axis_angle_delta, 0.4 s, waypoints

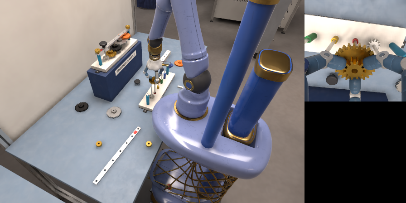R 332 -163 135, 0 0 -100, 34 94 0, 28, tips 0 -23 132, 19 10 132, -18 10 132. Base. Camera -44 604 822, 32 -62 -71, -89 -45 0

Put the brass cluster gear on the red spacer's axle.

position: -0.2 0.0 -2.3; rotation: -0.11 0.00 -0.99 7.4; gripper: 1.3; thumb: 0.0 0.7 -0.4; index: -1.1 -0.6 -0.7; middle: 1.0 -0.7 -0.6
base: 0.0 0.0 0.0
